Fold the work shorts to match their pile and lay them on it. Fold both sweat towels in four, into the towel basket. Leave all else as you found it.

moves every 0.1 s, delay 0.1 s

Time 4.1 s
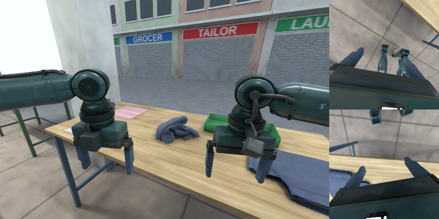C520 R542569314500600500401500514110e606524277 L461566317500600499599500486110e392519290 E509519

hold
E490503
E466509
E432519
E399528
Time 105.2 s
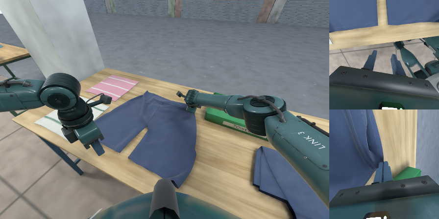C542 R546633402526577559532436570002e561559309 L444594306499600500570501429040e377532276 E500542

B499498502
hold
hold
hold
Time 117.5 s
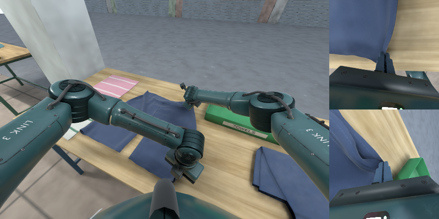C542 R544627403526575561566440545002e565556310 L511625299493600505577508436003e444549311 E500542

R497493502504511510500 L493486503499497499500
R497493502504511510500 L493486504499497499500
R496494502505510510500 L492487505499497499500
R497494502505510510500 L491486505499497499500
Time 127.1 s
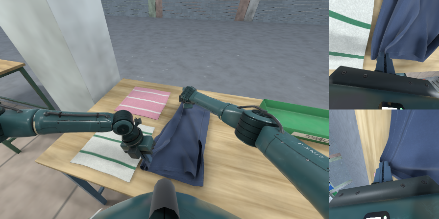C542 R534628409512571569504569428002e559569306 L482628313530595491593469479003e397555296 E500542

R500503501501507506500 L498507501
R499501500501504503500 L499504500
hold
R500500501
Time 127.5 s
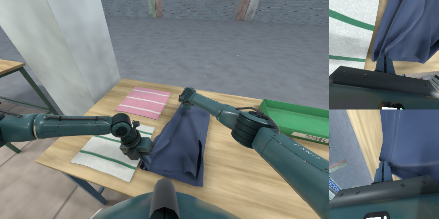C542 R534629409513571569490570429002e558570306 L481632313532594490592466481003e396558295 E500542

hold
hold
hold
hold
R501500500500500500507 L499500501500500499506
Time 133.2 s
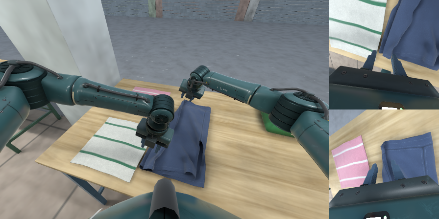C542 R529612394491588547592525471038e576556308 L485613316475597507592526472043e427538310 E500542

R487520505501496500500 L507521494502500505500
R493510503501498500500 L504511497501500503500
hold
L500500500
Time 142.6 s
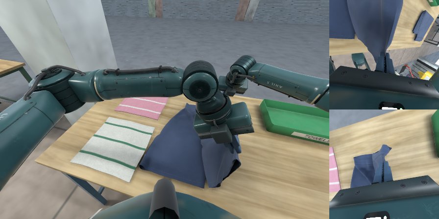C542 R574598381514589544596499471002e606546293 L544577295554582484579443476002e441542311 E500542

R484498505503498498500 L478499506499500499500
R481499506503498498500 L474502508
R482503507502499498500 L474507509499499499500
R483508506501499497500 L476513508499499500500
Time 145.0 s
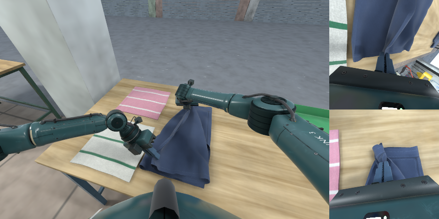C542 R536625394530579553595479477002e563560309 L490623313558579482577439482002e393566288 E500542

R488511505501499497500 L483518506500499499500
R491508504 L488513504
R495504502501500499500 L493507502
hold
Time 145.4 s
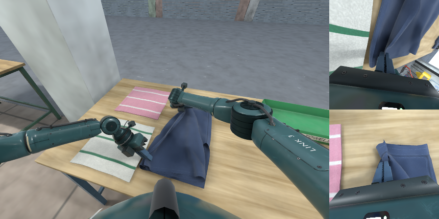C542 R530630396533578554594476477002e553563308 L482631316560578482576438482002e390569284 E500542

hold
hold
hold
R498501501 L499501500
R496502502500499501510 L497501501499500500510
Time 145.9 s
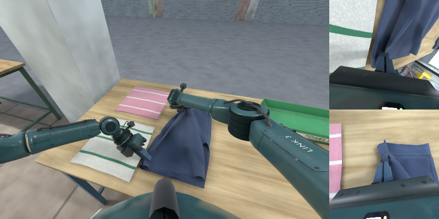C542 R530630396533577554594476477002e552563308 L482631316559579483577438482002e390569284 E500542

R492503502500499503504 L493501503499500501504
R490503503500499503511 L492500504500500501509
R488502503501498503500 L491499503
R489500504501498503500 L490499503
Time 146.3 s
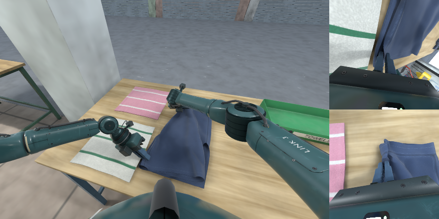C542 R527631397530578555595479478010e549564308 L479632317559579482577439483011e389569284 E500542

R489499504501499504500 L490499503
R489499504502499504500 L490499504500501501500
R489500504502499503500 L490499504
R489500504502499503500 L490498504500500501500
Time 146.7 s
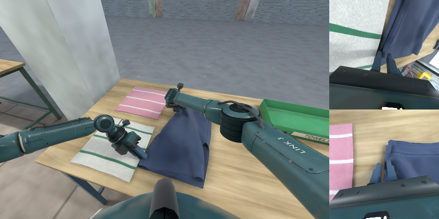C542 R523631399525578557597484480016e547564308 L475631318558579482577439482015e388568283 E500542

R489499504502498504500 L489498503501499502500
R490499504502498503500 L489498503
R492499503501499503500 L492499502
R493500502 L494500502
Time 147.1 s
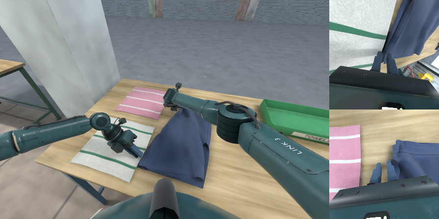C542 R518631401520578559598489481016e544564307 L471630319557581483579441482015e386567281 E500542

L497500501
hold
hold
hold
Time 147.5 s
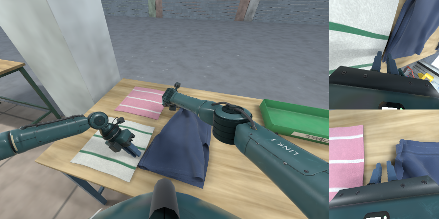C542 R517631401519578560598491481016e541564307 L469630320557581483579441482015e385566281 E500542

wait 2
R500491498 L498493502501501503500e500491504
R502481496500499501503 L496485505502502505504
R505470495 L494475508504503507500
R508465493499500501504 L492471509504503508505
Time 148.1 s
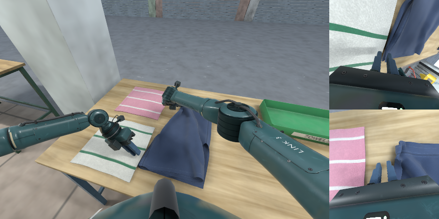C542 R517628400518578560598491482016e547563308 L469628321553583483580444480015e385564282 E500542

R512464490 L492470510505504508500
R520470487 L494474510505505507506
R528476485498500500500 L497478510505506505500
R534482484497500501503 L499482509505506504500
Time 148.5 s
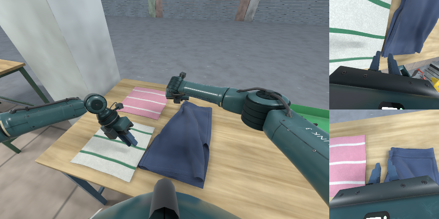C542 R522613396517578560598492482020e563555310 L466616325543589487585455472021e385557285 E500542

R537484483 L499484509505507504500
R538485482498500501500 L500484509505507504503
R538484482498500500500 L499484510505507504500
R538484482498500500500 L499484510506506504500
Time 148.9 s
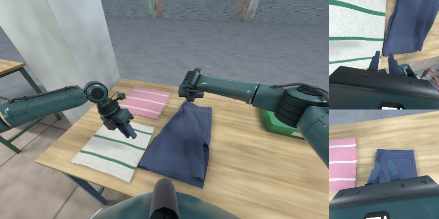C542 R536606389516580557598493482023e581550307 L465609329537592489584462461024e387554288 E500542

R538485482497500500500 L499484509506506505500
R538485482497500501504 L500484509505507505500
R537484483 L499484510505507504500e507487508
R538485482498500500500 L499484510505507504504
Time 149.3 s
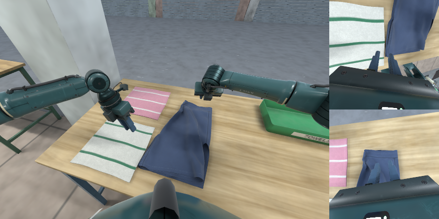C542 R552599382516582555598493483026e597547300 L465602333530595494582471450024e389550291 E500542

R538484482498500500500 L499484509505506504500
R537485483498500501500 L500484509505506504503
R538484483498500501500 L499484510506507504500
R536485483498500500503 L499484510506507504500
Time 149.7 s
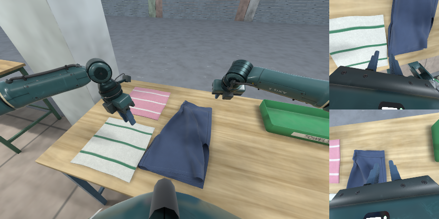C542 R568593374515583553598493483027e610544290 L464595337524597498578480441029e392545293 E500542

R529488486 L499487507504505504500
R521491490499501500500 L500491505503503503500
R512496495 L500496503
R504499498499500500500
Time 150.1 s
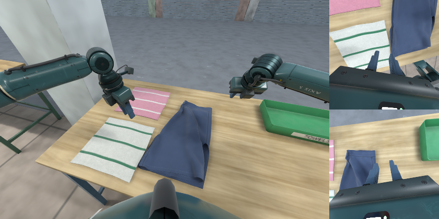C542 R581588368515584552598493483030e618542280 L464590340519598503574488434029e394542295 E500542

hold
hold
B500501499
B501504490
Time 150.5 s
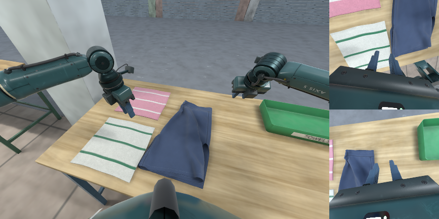C542 R582587367515585551598493483030e619542280 L464589340518598503574488433029e394542295 E500542

L500500500 B503511474
B506518455
B508524442
B508526436
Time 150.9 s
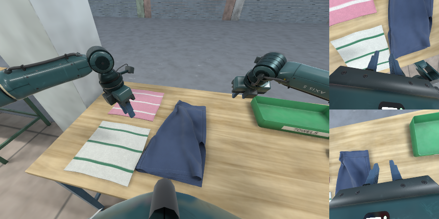C542 R582587367515585551598493483030e619542282 L464589340518598503574488433029e393542292 E500542

B508526436
B507523443
B506518456
B503510475
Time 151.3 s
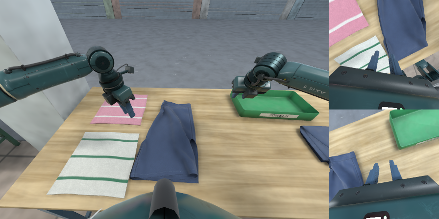C542 R582587367515585551598493483030e619542282 L464589340518598503574488433029e394542293 E500542

R500500500
hold
hold
hold
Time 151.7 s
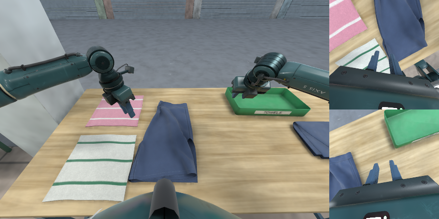C542 R582587367515585551598493483030e619542280 L464589340518598503574488433029e394542295 E500542

hold
hold
R496502495499497499500 L501502497500501500500
R491504490498493498503 L501504494501503501503
R486507485497490497500 L502507490501505502500
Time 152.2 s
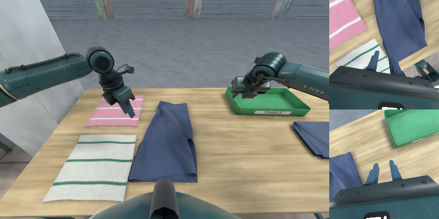C542 R581587367514585551599492485030e619542280 L464590340518598503573488433029e394542295 E500542

R482509481496487496505 L503509488501507502500
R480511478496485496500 L504510487501507502500
R480510478496485496500 L503510487502507502500
R480510478496485496500 L503510487502507503500
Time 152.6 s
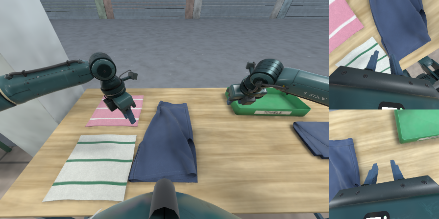C542 R574591359510587549599487503036e620542278 L465593335516599503567492427032e393543294 E500542

R480510478496485496504 L503510486501507503503
R480510478496485496500 L504510486501507503500
R480510478495485496500 L504510486502507502504
R480510477495485495500 L503510487502507502500
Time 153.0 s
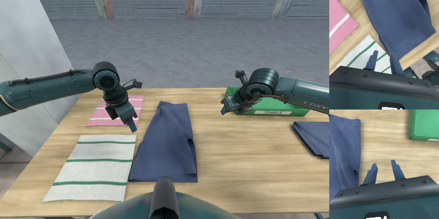C542 R566595350505589546595482525040e620543278 L467597330512599504560496420035e393545294 E500542

R480510478496485495505 L502510487501507502500
R480510478496485496500 L503510487501507502500
R480509478496485496500e497497505 L504510487501507502503
R481509478496485496500e494498507 L504509487502507503500
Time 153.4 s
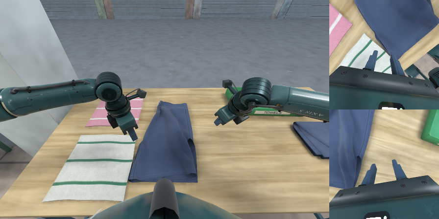C542 R557599341502591540586478547045e619544279 L468602324510599506551500414036e393547294 E500542

R481509478496485496504 L503510486502507503500
R481511478495486496500 L503510487501507502500
R481510478495486496500 L504510487501507502500
R480509478496485496500 L504510487501507502500
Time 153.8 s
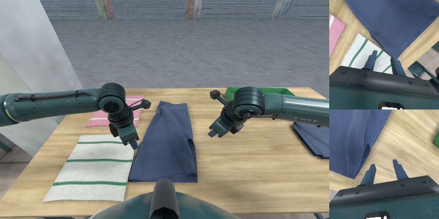C542 R549603332499594535572477565049e617544282 L469606319507600507542504409039e394548295 E500542

R481509477496485496505 L503509487502507503503
R481510477496485495500 L503509487502507503500
R481510478495485495500 L503510487501507502500
R481510478495485496500 L503510487501507502500e504500503
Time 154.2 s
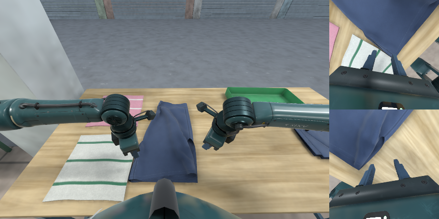C542 R540607322498596529554477581054e613546287 L471610313504600509532507406042e395550296 E500542

R481510478496485496504 L503510486502507502500e505501503
R482509478496485496500 L504509487502507502500
R482510479496486496500 L504510487501507502504
R482514479495486496500e481505515 L504514487501507503500
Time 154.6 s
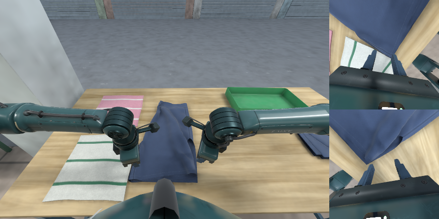C542 R532611313499597522534479592058e607547293 L472614307502599511522510403042e397551297 E500542

R482520480495485496500e479507515 L503519488501508503500
R483527483495485497500 L503525489501509502500
R484532486495487498503 L503530489500510501500
R487529489496489499500 L503528491500509501500
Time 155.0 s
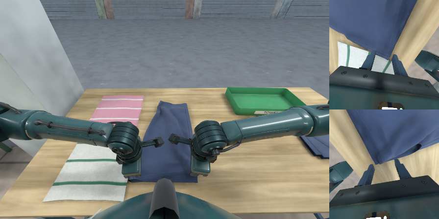C542 R525620305500599515512485598058e598551299 L474622302500599512510512401046e401555298 E500542

R491522492497492499500 L502521494500506501500
R496512496498496500500 L501511497500503500500
R499504499
L500500500
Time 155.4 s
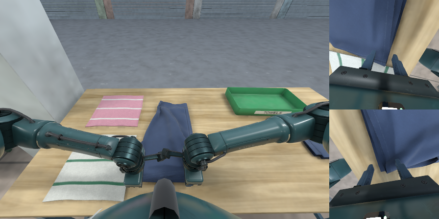C542 R521630301500599510500490599061e593557300 L475631299500599512500512401046e402560298 E500542

hold
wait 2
R500501500 L500501500
R500504500 L500503500
R500506500 L500505500
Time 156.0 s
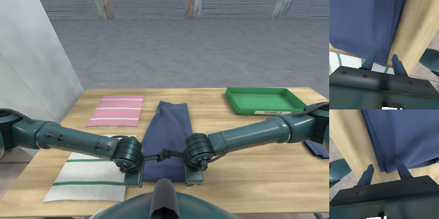C542 R521630301500599510500490599061e593557300 L475631299500599512500512401046e402560298 E500542

R500506500 L500505500
R500506500 L500505500
R500506500 L500505500
R500506500 L500505500
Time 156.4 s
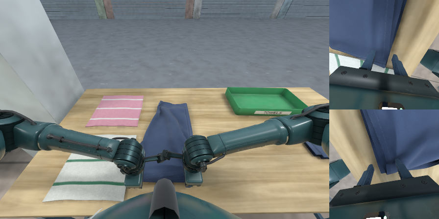C542 R521632301500599510500490599061e593558300 L475633299500599512500512401046e402561297 E500542

R500506500 L500505500
R500506500 L500505500
R500506500 L500505500
R500506500501500500500 L500505500
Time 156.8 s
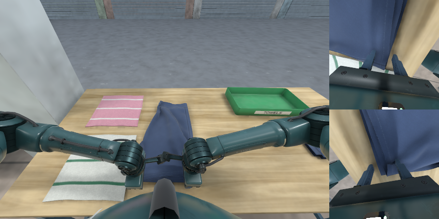C542 R521635301500599510500490599061e593560300 L475635299500599512500512401046e403562297 E500542

R500506500 L500505500
R500500500 L500500500
hold
hold
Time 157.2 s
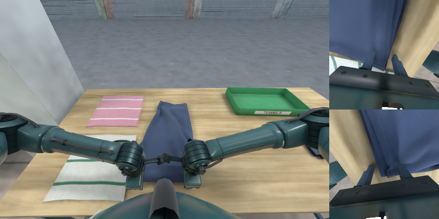C542 R521636301500599511500489599061e592561300 L475636300500599512500512401046e403563297 E500542

hold
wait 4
R500501500 L500501500
R500502500
R500502500500500500487 L500502500500500500490
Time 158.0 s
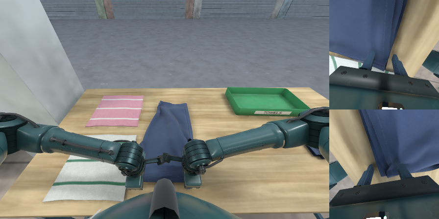C542 R521636301500599511500489599061e592561300 L475636299500599512500512401046e403563297 E500542

hold
hold
R499501501
R499501500500500500488 L500501501501500500490
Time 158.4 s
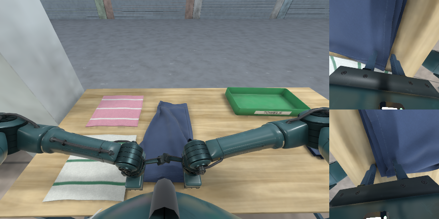C542 R521637301500599511500489599048e592561300 L475636299500599512500512401036e403563297 E500542

hold
R500501500
L500501500
R500502500500500500490 L500501500500500500490
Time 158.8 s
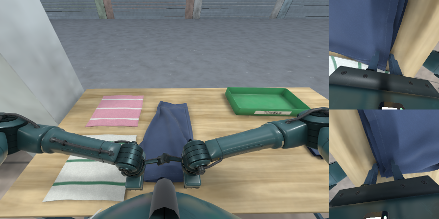C542 R520637302500599511500489599036e592561300 L475636299500599513500513401027e403563297 E500542

R500502500500500500490
R500502500500500500495 L500502501
L500502501
R501502500499500500490 L500501500500500500491
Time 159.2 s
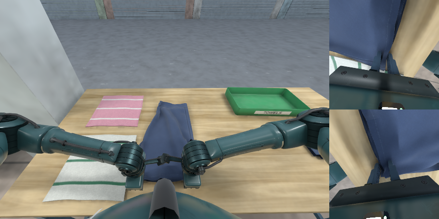C542 R520637302500599511500489599024e592561300 L475637300500599513500513401018e403563297 E500542

R501502500499500500490
R501502501500500500495
hold
R501502501500500500493 L499502501500500500494
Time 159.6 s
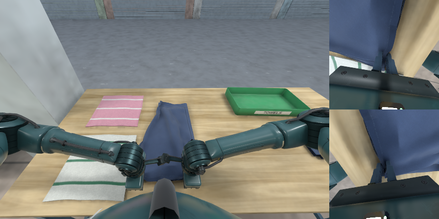C542 R520637301500599511500489599013e592561300 L475636299500599513500513401012e403563297 E500542

R501502501499500500493 L499502501500500500494
L499502501499500500495
L499502501499500500495
R501502500 L499502501500500500495
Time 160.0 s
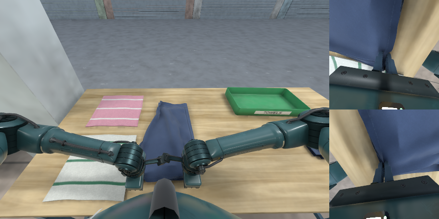C542 R520637302499599511500489599004e592561300 L475636299500599513500513401010e403563297 E500542

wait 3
R501501500 L499501501
R501502500
L499502501
hold
hold
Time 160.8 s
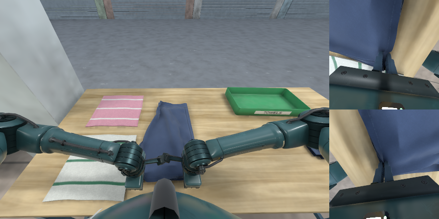C542 R520637302499599511500489599004e593561300 L475636300501599513500513401010e402563297 E500542

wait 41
R501496503500500499500 L499497503
R501490506 L499491507499500501500
R500484511 L500485513
R500480516 L500480517
